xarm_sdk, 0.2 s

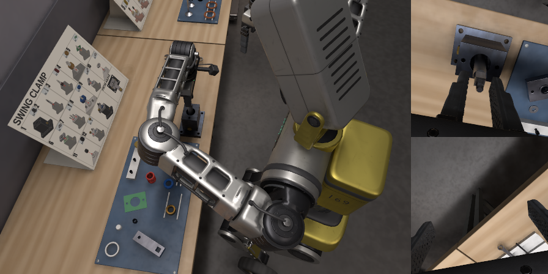R 309 -360 234, 0 0 -100, 25 97 0, 110. L 429 -96 147, 0 -1 -100, -31 95 -1, 25. Base. Camera 108 393 898, 24 -44 -87, -90 -44 -2
right.set_servo_cartesian([308.7, -360.4, 233.9, 179.9, -0.1, 165.4])
right.set_gripper_position(850)
left.set_servo_cartesian([428.6, -96.1, 146.5, -179.5, -0.3, -162.2])
left.set_gripper_position(197)
base.move(0.0, 0.0, 0.0)

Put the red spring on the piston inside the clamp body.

right.set_servo_cartesian([308.6, -360.4, 234.0, 179.9, -0.1, 165.4])
left.set_servo_cartesian([428.6, -96.1, 170.5, -179.5, -0.3, -162.2])
base.move(-0.1, 0.0, 0.0)
